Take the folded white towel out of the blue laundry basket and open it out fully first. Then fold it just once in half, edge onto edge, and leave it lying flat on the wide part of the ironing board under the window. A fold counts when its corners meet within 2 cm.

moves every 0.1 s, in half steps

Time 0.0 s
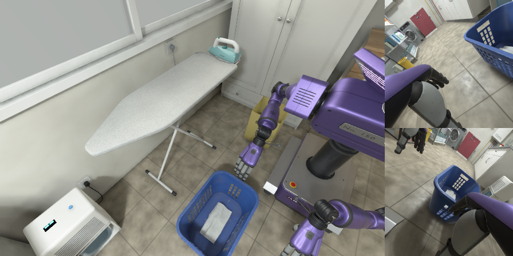C548 R610830433500600500438500422168t526482716i537682718m507683719r478684713l451681680e686736568 L646829304500600500562500578168t526518716i537318718m507317719r478316713l451319680e786789326

R500498500t500501500i500499500m500499500r500499500 L500498500
R487482509493500505500t500509501i500491501m500491500r500491500l500494504
R465458525482500514500t500512501i500486501m500488500r500488500l500491505
R451440529476500520500t500515501i500487500m500488500r500488500l500493504
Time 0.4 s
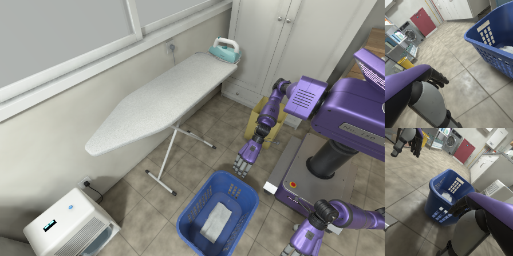C548 R605824435494600492438490422153t526492717i537670720m507673719r478673713l451674684e687730571 L646829304500600500562500578168t526518716i537318718m507317719r478316713l451319680e785789326

R445440525476500520500t500513500i500489500m500488500r500488500 L502498502
R441446506480502518500t500513500i500488500m500488500r500488500l501491504
R439450488482502514500t500512500i500488500m500488500r500488500l501489504
R437452465489502511500t500513500i500488500m500488500r500488500l500489504 L500498500
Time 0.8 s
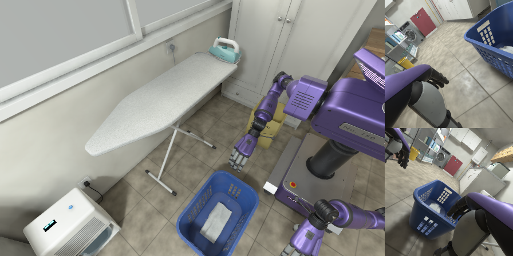C548 R592812434484596477440472425121t526509718i537654719m507658719r478658713l453659690e686719577 L646829304500600500562500578168t526518716i537318718m507317719r478316713l451319680e786789327

R433454447493502509500t500512500i500488500m500488500r500488500l500488503
R433458431495502508500t500510500i500488500m500488500r500488500l499490500
R434464421t500510500i500488500m500488500r500488500
R438474415497500506500t500510500i500488500m500488500r500488500e397600443
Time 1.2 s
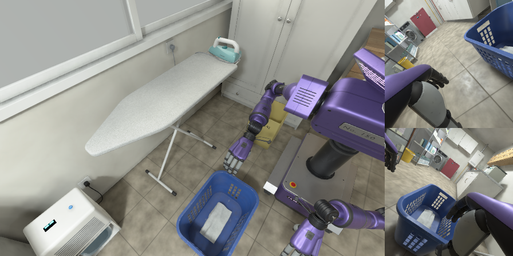C548 R578805418481595475440469426092t526523718i537639719m507642719r478642713l452645692e673735571 L646829304500600500562500578168t526518716i537318718m507317719r478316713l451319680e786789327

R444480414t500510500i500488500m500488500r500488500l499493499e394592437
R450488415498500504500t500509500i500488500m500488500r500488500l500489500
R454496417498500502500t500509500i500490500m500488500r500488500l500488500
R458502417500500500500t500509500i500495500m500495500r500495500l500489500
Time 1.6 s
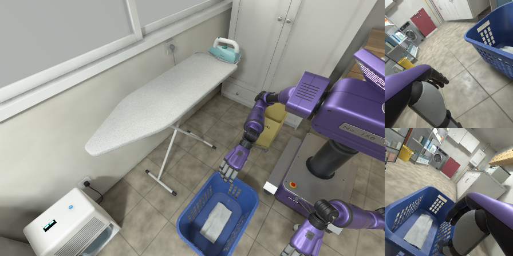C548 R567804401481596477440471426065t526534718i537624719m507626719r478627713l452633691e652752557 L646829304500600500562500578168t526518716i537318718m507317719r478316713l451319680e786789327

R460508420500498498500t500508500i500497500m500495500r500495500l500496500
R460510420500498498500t500504499i500496499l500496500
R460512422502498496500t500502500i500499500m500497500
R460516424502500496500t500507499i500496499m500498499
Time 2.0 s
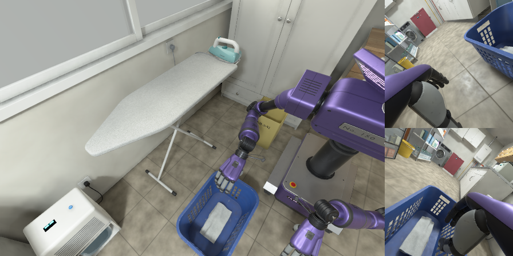C548 R559807384485597482439477424056t527540717i537621719m507623719r478623713l452628691e633765539 L646829304500600500562500578168t526518716i537318718m507317719r478316713l451319680e786789327

R460518424504500496500t500499501i500501501m500499500l500499500
R460526422505498494500t500504500i500498500m500498500
R456532421505498494500t500498501i500502501m500500501
R455540425505500494500t500499500
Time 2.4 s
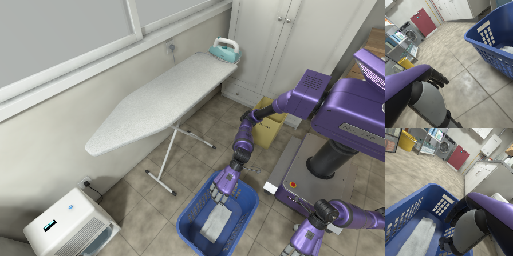C548 R550814368490599490438486422052t526543718i537621720m507622719r478623713l452627691e617772518 L646829304500600500562500578168t526518716i537318718m507317719r478316713l451319680e786789327

R459548429503500494500i500502500m500501500
R462556436500500496500
R463562444498500498500
R465566450498500500500
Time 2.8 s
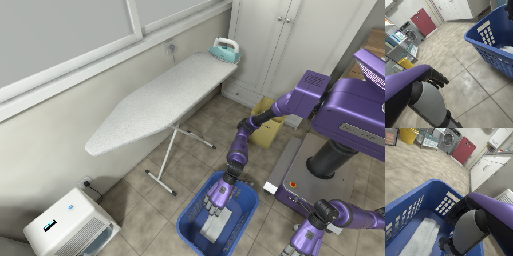C548 R542827355496600495438494422055t526541718i537622719m507622719r478623713l452627691e608775500 L646829304500600500562500578168t526518716i537318718m507317719r478316713l451319680e786789327

R465568452498502502500
R467570452498502502500
R467568452498500502500
R466568454498500502500
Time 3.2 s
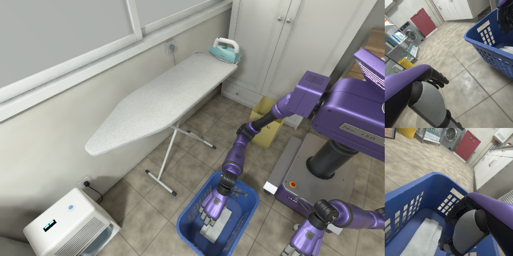C548 R534842345499600498438498421055t526541718i537622719m507622719r478623713l452627691e605777486 L646829304500600500562500578168t526518716i537318718m507317719r478316713l451319680e786789327

R466568454500502500500
R466570454
R466568454500502502500
R477550466
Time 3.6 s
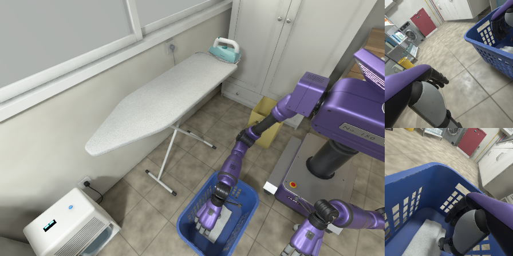C548 R527857335503600502438503421055t526541718i537622719m507623719r478623713l452627691e602777471 L646829304500600500562500578168t526518716i537318718m507317719r478316713l451319680e786789327

R489520485
R500500498
hold
hold
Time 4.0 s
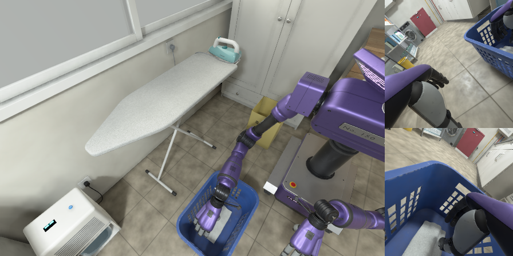C548 R526858334500600500438500422055t526541718i537622719m507623719r478623713l452627691e602778469 L646829304500600500562500578168t526518716i537318718m507317719r478316713l451319680e786789327

R499518494
R488544479
R485566470
R485568470
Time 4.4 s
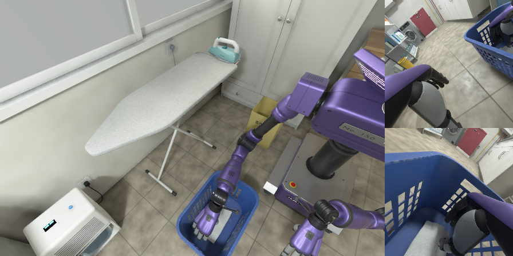C548 R524869329501600501438502421055t526541718i537622719m507623719r478623713l452627691e602778463 L646829304500600500562500578168t526518716i537318718m507317719r478316713l451319680e786789327

R485558472
R484552476
R491548485
R495538491
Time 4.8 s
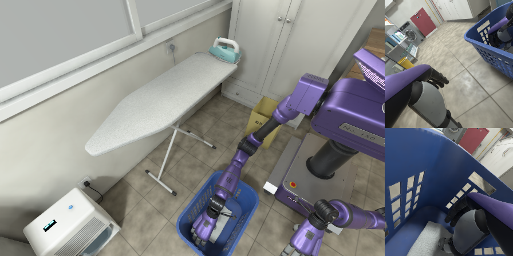C548 R521881325502600501438502421055t526541718i537622719m507623719r478623713l452627691e602777453 L646829304500600500562500578168t526518716i537318718m507317719r478316713l451319680e786789327

R498530496
R500526498
R502518500
R502510502
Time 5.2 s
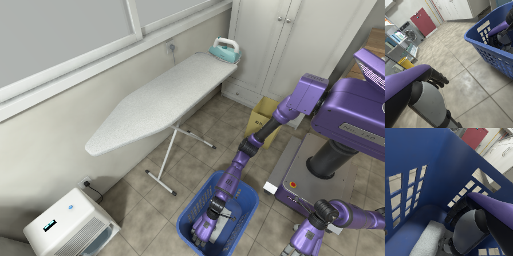C548 R521884324500600501438501422056t526540718i537622719m507623719r478623713l452627691e603777450 L646829304500600500562500578168t526518716i537318718m507317719r478316713l451319680e786789327

R502510504
Rt501502500
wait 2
Rt500504500i500496500m500496500r500496500l500496500
Rt500505500i500495500m500495500r500495500l500495500
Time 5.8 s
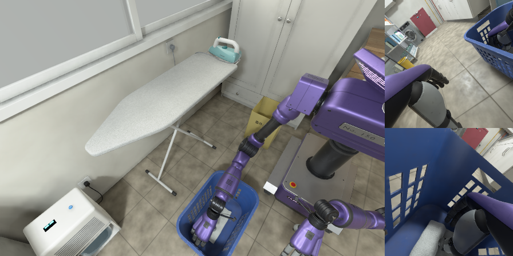C548 R521885324500600501438501422055t526541717i537622719m507622719r478623713l452626691e603777450 L646829304500600500562500578168t526518716i537318718m507317719r478316713l451319680e786789327

Rt501500500i500495500m500495500r500495500l500495500
Rt500499500i500495500m500495500r500495500l500495500
Ri500495500m500495500r500495500l500495500
Ri500495500m500495500r500495500l500495500
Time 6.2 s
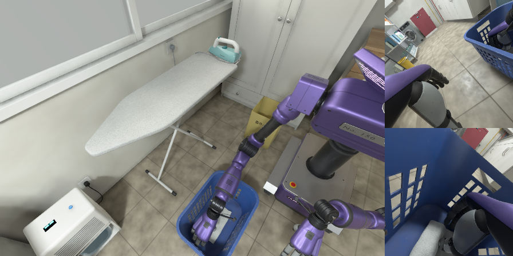C548 R521885324500600501438501422048t526541717i536615719m507615719r478615713l452619691e603777450 L646829304500600500562500578168t526518716i537318718m507317719r478316713l451319680e786789327

Ri500495500m500495500r500495500l500495500
Ri500495500m500495500r500495500l500494500
Ri500495500m500495500r500495500l500494500
Ri500495500m500495500r500495500l500494500
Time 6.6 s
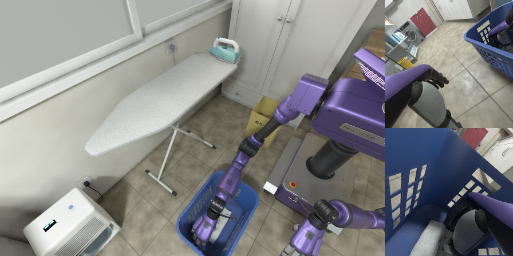C548 R521885324500600501438501422041t526541717i536608719m507608719r478609713l451612691e603777450 L646829304500600500562500578168t526518716i537318718m507317719r478316713l451319680e786789327

Ri500495500m500495500r500495500l500494500
Ri500495500m500495500r500495500l500494500
Ri500494500m500495500r500495500l501494500
Ri500494500m500495500r500495500l501494500
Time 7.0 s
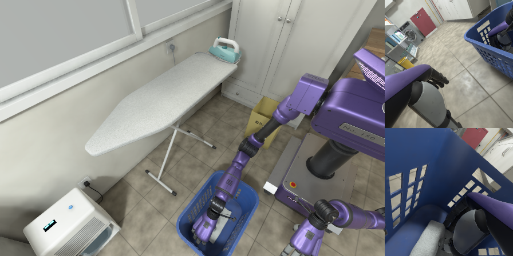C548 R521885324500600501438501422035t526541717i536602720m507602719r478603713l452604691e603777450 L646829304500600500562500578168t526518716i537318718m507317719r478316713l451319680e786789327

Ri500494500m500495500r500495500l500494500
Ri500494500m500495500r500495500l500495500
Ri500494500m500495500r500495500l500495500
Ri500494500m500494500r500495500l500494500
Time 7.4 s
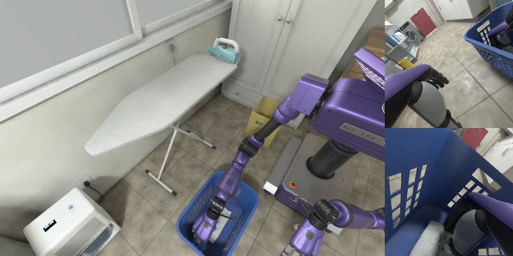C548 R521885324500600501438501422028t526541717i536594720m507595720r478596713l452597691e603777450 L646829304500600500562500578168t526518716i537318718m507317719r478316713l451319680e786789327

Ri500493499m500494499r500495500l500494500
Rm500494499r500495500
Rt501511499i500496498m500499499r500495500
Rt502524496i499491497m500497498
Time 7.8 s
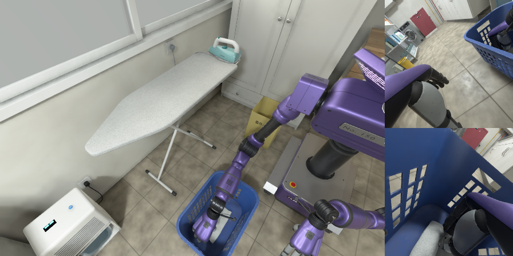C548 R521885324500600501438501422020t526542717i536587719m507589719r478590713l452592691e603777450 L646829304500600500562500578168t526518716i537318718m507317719r478316713l451319680e786789327

Rt503536492i499486495m500494497
Rt503534491i499484495m500492497
Rt503528491m501491497
Rt503528492
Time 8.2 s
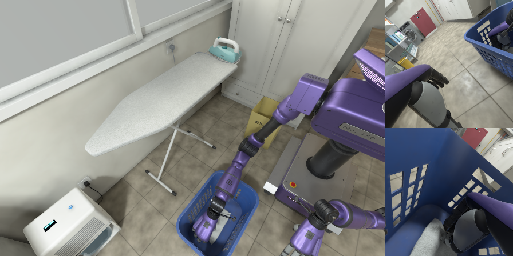C548 R521885324500600501438500422000t526558716i538584719m507585717r478588713l452591691e603777450 L646829304500600500562500578168t526518716i537318718m507317719r478316713l451319680e786789327

Rt503529491
hold
Rt503529490
hold
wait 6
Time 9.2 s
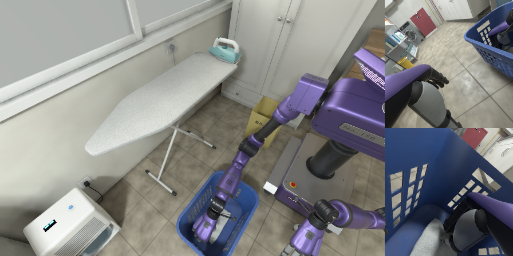C548 R521885324500600500438500422000t526558716i538584719m508584717r478588713l452591691e603777450 L646829304500600500562500578168t526518716i537318718m507317719r478316713l451319680e786789327

R505480509
R511454513
R512438517
R514436516
